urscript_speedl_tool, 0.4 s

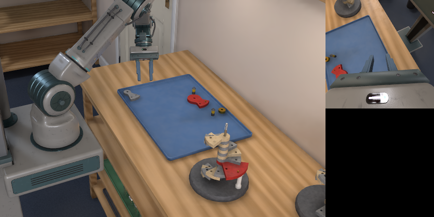R -38 871 1505, 7 79 -61, -99 1 -11, 35. Base. Camera 1024, 2 56 83, 100 -3 0

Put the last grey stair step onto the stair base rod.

speedl(in_tool([-0.202, 0.086, -0.012, 0.29, 0.05, -0.39]), a=5)
rq_move(174)
set_base([0.000, 0.000, 0.000])
